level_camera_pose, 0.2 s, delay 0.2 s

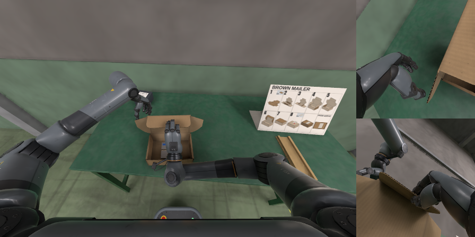R -36 439 349, -2 15 99, -1 -99 15, 0, tips 17 39 123, 24 53 125, 6 53 124, -14 43 56. L -196 484 451, -14 94 -30, -49 -33 -81, 63, tips 16 -7 124, 27 -86 125, 6 -87 124, -16 -87 121. Base. Head 0 49. Camera 667, 0 75 66, 100 0 0
R491610337498515599499401515000t500500500i500500500m500500500r500500500 L451621363486594470451467419063t500500500i500500500m500500500r500500500 B500500500 E500500

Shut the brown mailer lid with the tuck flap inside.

R491611338498516599499401516000t504523490i499483493m500491496 L451624360486594470451467419064 E499500
